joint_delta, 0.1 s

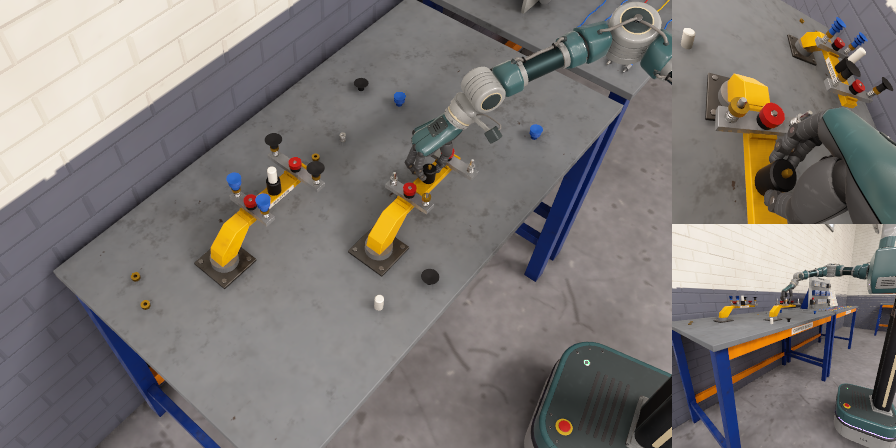R joints 101 24 -110 76 102 -40 4, 658 28 988, -1 2 -100, 70 72 1, 23, tips 14 26 124, 25 63 125, 6 64 124, -10 43 56, -22 41 51. Torso joints 690. Base. Camera 361 972 2155, 29 -50 -82, -88 -48 -2

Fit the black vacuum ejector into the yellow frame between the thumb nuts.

R502503502504499500500485t505538484i496481493m500486494r500500500l500500500 B500500500
